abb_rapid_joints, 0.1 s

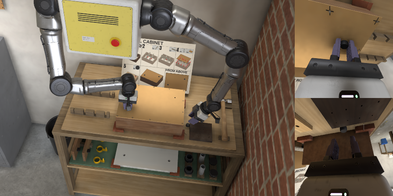R joints -3 71 -86 83 -3 19 2, 39 -458 84, 0 50 -87, -100 1 0, 34. L joints -18 0 -71 95 -17 -88 71, 28 -102 137, 0 0 -100, 0 100 0, 20. Torso joints 612. Base. Camera -1106 -268 1416, 69 4 -73, 11 -99 5
T_ROB_R: MoveAbsJ [-3.1,71.1,-86.1,82.6,-2.9,18.7,2.4], vmax, fine, tool0;
T_ROB_R: g_MoveTo 33.7;
T_ROB_L: MoveAbsJ [-18.5,0.5,-71.1,94.6,-17.1,-87.9,70.7], vmax, fine, tool0;
T_ROB_L: g_MoveTo 20.4;
Set_torso [611.7];
Set_base [0.0,0.0,0.0];

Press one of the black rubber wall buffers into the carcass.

T_ROB_R: MoveAbsJ [-3.0,71.0,-86.1,82.5,-2.9,18.7,2.4], vmax, fine, tool0;
T_ROB_L: MoveAbsJ [-18.5,0.4,-71.2,94.8,-17.1,-88.3,70.6], vmax, fine, tool0;
T_ROB_L: g_MoveTo 0.0;
Set_base [0.0,0.1,0.0];
